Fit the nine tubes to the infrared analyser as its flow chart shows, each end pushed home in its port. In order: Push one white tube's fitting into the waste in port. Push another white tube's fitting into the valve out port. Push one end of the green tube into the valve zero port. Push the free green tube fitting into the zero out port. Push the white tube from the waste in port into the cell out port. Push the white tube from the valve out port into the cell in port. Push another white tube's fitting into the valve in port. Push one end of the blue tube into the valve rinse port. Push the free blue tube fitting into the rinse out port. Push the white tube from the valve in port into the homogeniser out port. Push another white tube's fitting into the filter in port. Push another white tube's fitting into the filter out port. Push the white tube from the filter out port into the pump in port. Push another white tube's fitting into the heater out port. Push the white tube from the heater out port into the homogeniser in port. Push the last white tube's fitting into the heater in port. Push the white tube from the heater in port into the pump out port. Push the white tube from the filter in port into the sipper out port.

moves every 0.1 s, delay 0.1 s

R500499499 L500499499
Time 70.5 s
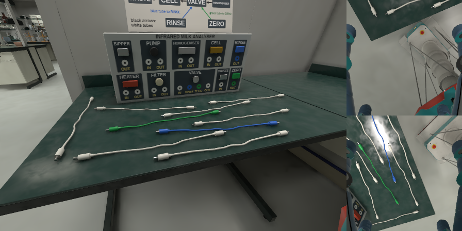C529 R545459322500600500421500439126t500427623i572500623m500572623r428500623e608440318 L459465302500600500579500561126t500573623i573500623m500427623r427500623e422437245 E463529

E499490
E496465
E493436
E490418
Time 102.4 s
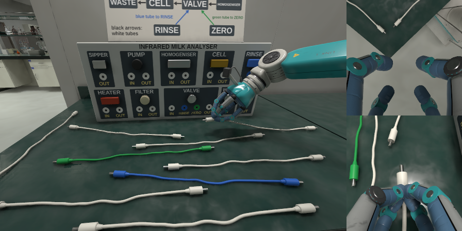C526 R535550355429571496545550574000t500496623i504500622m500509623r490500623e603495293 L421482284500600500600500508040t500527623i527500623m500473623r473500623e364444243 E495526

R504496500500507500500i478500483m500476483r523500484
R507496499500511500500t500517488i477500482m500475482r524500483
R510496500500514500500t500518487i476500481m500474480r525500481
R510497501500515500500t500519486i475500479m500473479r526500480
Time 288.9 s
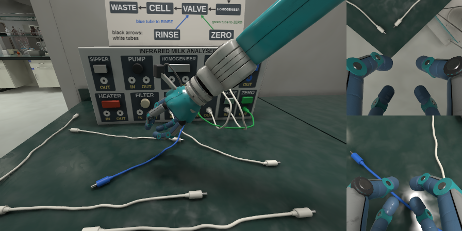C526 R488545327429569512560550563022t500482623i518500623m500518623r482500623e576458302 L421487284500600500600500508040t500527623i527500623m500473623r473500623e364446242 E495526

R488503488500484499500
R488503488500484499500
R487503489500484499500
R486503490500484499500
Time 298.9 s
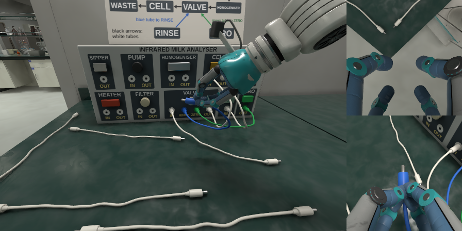C526 R518526331436566540577553536000t500497622i506500625m500508622r490500623e612453289 L421486284500600500600500508040t500527623i527500623m500473623r473500623e364446242 E495526

R523493509500515501500
R524494509501515501500
R524494509501514500500e512502491
R524495511501513500500
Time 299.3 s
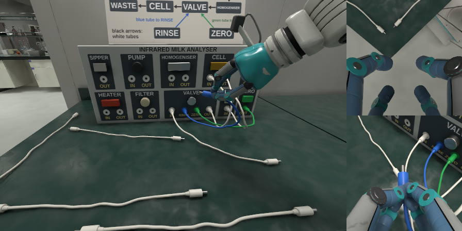C526 R528524335445565552582553520000t500497622i506500625m500508622r490500623e618455285 L421486284500600500600500508040t500527623i527500623m500473623r473500623e364446242 E495526

R525496512500513501500
R527497511500513501500
R527496511501513500500e509499492
R526497511501513500500
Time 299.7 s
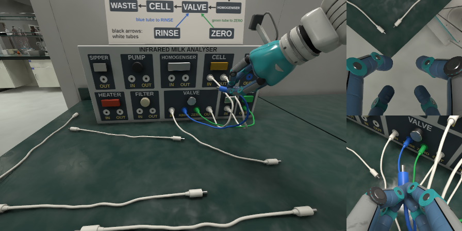C526 R539522340456565563584554503000t500497622i506500625m500508622r490500623e623456281 L421486284500600500600500508040t500527623i527500623m500473623r473500623e364446242 E495526

R525497512501513500500
R526497512501513500500
R525497512501513500500
R525497512501513500500
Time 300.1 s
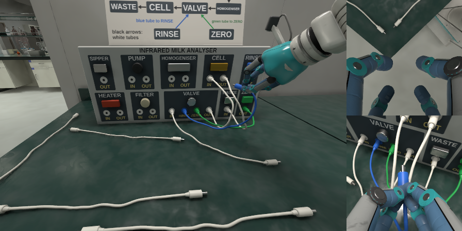C526 R551522346469564571583554487000t500497622i506500625m500508622r490500623e626457278 L421486284500600500600500508040t500527623i527500623m500473623r473500623e364446242 E495526

R525497513501512500500e503498496
R524498513500511500500
R523497515500510500500
R521497520501508500500
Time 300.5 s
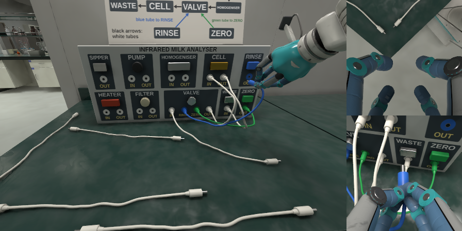C526 R563521352483563576579554473000t500497622i506500625m500508622r490500623e627456277 L421486284500600500600500508040t500527623i527500623m500473623r473500623e364446242 E495526

R520500524501507500500
R515501526501507500500
R511500525501507500500e490502511
R507500523501506500500
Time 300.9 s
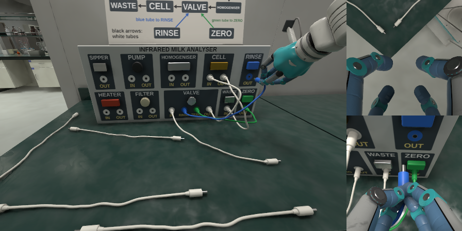C526 R572522363493562578575555463000t500498622i506500625m500508622r490500623e625458280 L421486284500600500600500508040t500527623i527500623m500473623r473500623e364446242 E495526

R504500520500504500500
R501501515
R499500511
R498499505
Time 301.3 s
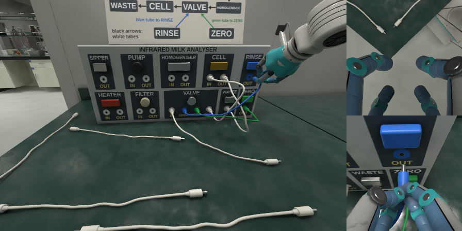C526 R573523371496562578573555460000t500498622i506500625m500508622r490500623e622459283 L421486284500600500600500508040t500527623i527500623m500473623r473500623e364446242 E495526

hold
hold
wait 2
R501498499
hold
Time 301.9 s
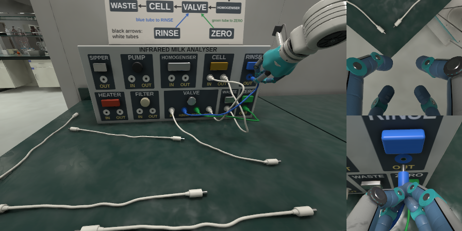C526 R573523373496562578573555460000t500498622i506500625m500508622r490500623e621460284 L421486284500600500600500508040t500527623i527500623m500473623r473500623e364446242 E495526

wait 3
R500498500
R500498502
R500498503
R500497504
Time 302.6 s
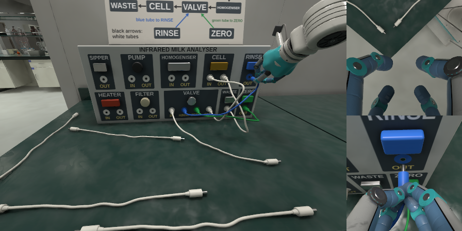C526 R573523373496562578573555460000t500498622i506500625m500508622r490500623e621460284 L421486284500600500600500508040t500527623i527500623m500473623r473500623e364446242 E495526

R500497504
hold
R499498501
R500498501
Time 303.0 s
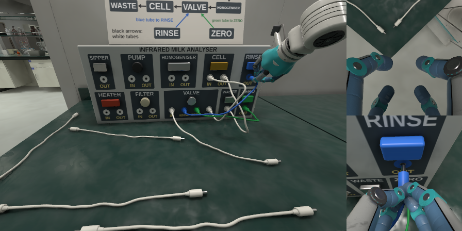C526 R573523375496562578573555460000t500498622i506500625m500508622r490500623e620460285 L421486284500600500600500508040t500527623i527500623m500473623r473500623e364446242 E495526

R500498501
R500499501
R500499501
R500498502t500521483i463500466m500470474r532500473
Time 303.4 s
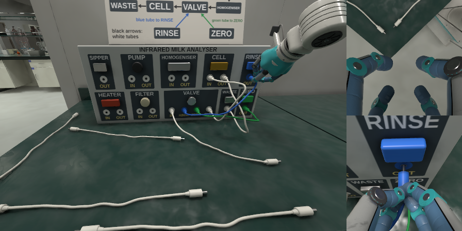C526 R572523375496562578573555460000t500498622i506500625m500508622r490500623e620460285 L421486284500600500600500508040t500527623i527500623m500473623r473500623e364446242 E495526

R500498503t500523480i460500460m500467469r535500468
R500498502t500520485i464500469m500471476r530500475
R500498502
R500498502
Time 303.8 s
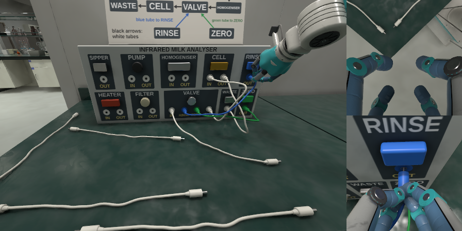C526 R572523376496562578573555460000t500498621i506500625m500508622r490500623e619460286 L421486284500600500600500508040t500527623i527500623m500473623r473500623e364446242 E495526

R500498502
R500498503
R500498503t500522482i461500464m500468472r534500471
R500499500t500525478i458500456m500465465r537500464 L500499500
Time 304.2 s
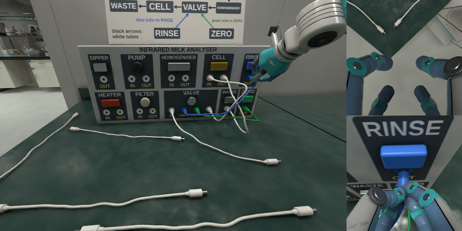C526 R572523377496562578573555460000t500498622i506500625m500508622r490500623e618460286 L421486284500600500600500508040t500527623i527500623m500473623r473500623e364446243 E495526

R500499499t500527476i457500452m500463462r538500461
hold
hold
hold
hold
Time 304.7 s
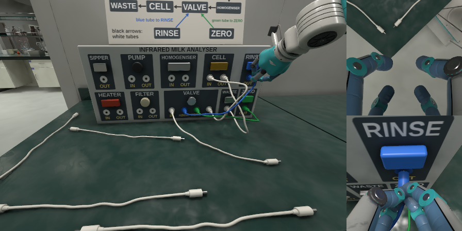C526 R572523377496562578573555460000t500498621i505500625m500508622r490500623e619460286 L421486284500600500600500508040t500527623i527500623m500473623r473500623e364446242 E495526

Rt500525477i458500455m500464464r538500463
R501498500t500521483i463500465m500469473r532500472
R501498501t500519485i465500469m500471476r530500475
R500498502
R500499504t500521483i462500465m500469473r533500472
R500499505t500524480i459500459m500466468r536500467
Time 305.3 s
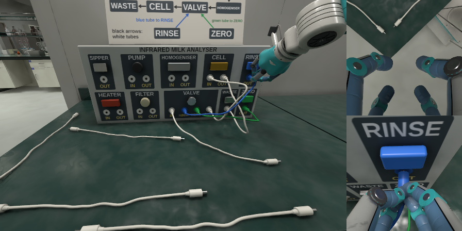C526 R572523378496562578573555460000t500498621i506500625m500508622r490500623e618461286 L421486284500600500600500508040t500527623i527500623m500473623r473500623e364446243 E495526

R500499506t500526476i457500453m500463463r538500461
R500500501500500500500i457500452m500463462
R500499501
hold
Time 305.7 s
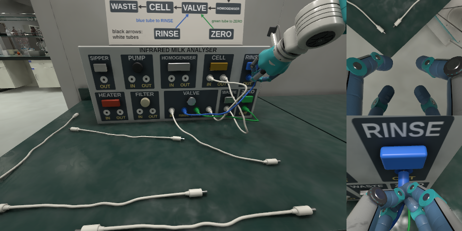C526 R572523377496562578573555459000t500498621i505500625m500508622r490500623e619460286 L421486284500600500600500508040t500527623i527500623m500473623r473500623e364446242 E495526

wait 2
L500499500
hold
R500498502501500500500
R500498503
